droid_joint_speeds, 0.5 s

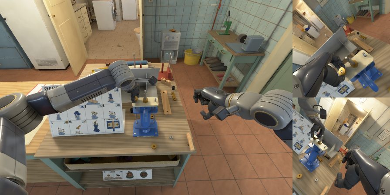R joints 75 72 -73 124 63 -63 30, 470 -200 331, 25 18 -95, 91 27 30, 20, tips 17 22 106, 17 71 108, 6 43 74, -10 40 66, -21 39 60. L joints 23 84 -82 84 53 -76 57, 591 53 269, -1 0 -100, -100 9 1, 18, tips 9 -29 124, 24 -61 125, 3 -62 125, -10 -43 56, -22 -42 51. Torso joints 669. Base. Head 0 43. Camera 117 -1 716, 73 0 -68, 0 -100 0

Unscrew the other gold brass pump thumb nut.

[0.00, 0.00, 0.00, -0.01, 0.01, 0.00, -0.01, 0.79, 0.000, 0.000, 0.000, 0.000, 0.000, 0.000, 0.000, 0.000, 0.000, 0.000, 0.000, 0.000, 0.000, 0.000, 0.000, -0.30, 0.04, -0.03, -0.19, -0.18, -0.53, 0.83, 0.97, -0.004, 0.002, 0.000, 0.000, 0.004, -0.004, 0.001, -0.005, 0.004, 0.000, 0.000, 0.000, 0.000, 0.000, 0.000, -0.001, 0.000, 0.000, 0.002, 0.00, 0.00]
